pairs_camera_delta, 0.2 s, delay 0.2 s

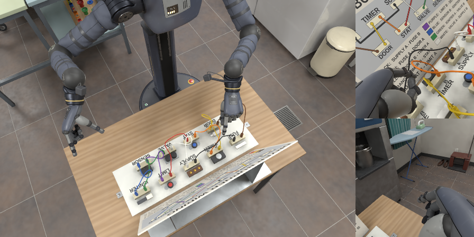R -313 81 937, 50 74 45, -70 65 -30, 72, tips 15 -12 123, 15 106 124, 6 43 74, -10 41 66, -22 40 60. L 196 7 1128, -5 57 82, -7 -82 57, 0, tips 33 -78 95, 28 -110 121, 5 -41 64, -10 -38 59, -22 -37 55. Camera 1131, -4 -46 -89

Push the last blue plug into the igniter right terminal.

R: position x=+0 y=+0 z=+0 grip=-1 thumb thumb_x=+0 thumb_y=+0 thumb_z=+0 index index_x=+0 index_y=-1 index_z=+1 middle middle_x=+0 middle_y=+0 middle_z=-1 ring ring_x=+0 ring_y=+0 ring_z=+0 little little_x=+0 little_y=+0 little_z=+0 | L: position x=+0 y=+20 z=+20 rotation rx=-1.4 ry=+0.3 rz=+0.2 thumb thumb_x=+0 thumb_y=+0 thumb_z=+0 middle middle_x=+0 middle_y=+0 middle_z=+0 ring ring_x=+0 ring_y=+0 ring_z=+0 little little_x=+0 little_y=+0 little_z=+0
